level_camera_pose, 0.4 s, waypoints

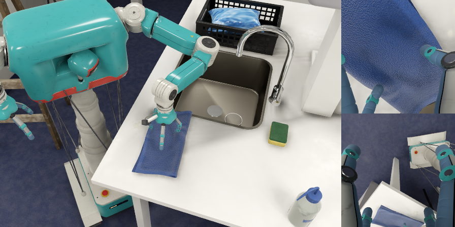R -482 759 620, 0 100 1, 46 0 89, 126, tips 0 -73 123, 72 0 123, 0 72 123, -72 0 123. L -26 976 785, -2 100 0, -99 -2 12, 78, tips 0 49 123, 96 0 108, 0 -43 123, -96 0 109. Camera 1923, 0 75 67, 100 0 0
R380690405500600501546500589126t500500500i500500500m500500500r500500500 L494744446498600500401498512078t500500500i500500500m500500500r500500500

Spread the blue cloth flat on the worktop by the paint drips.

R380690405500600501547500588126 L492743439499600499402499483048t500485500i501500500m500519500
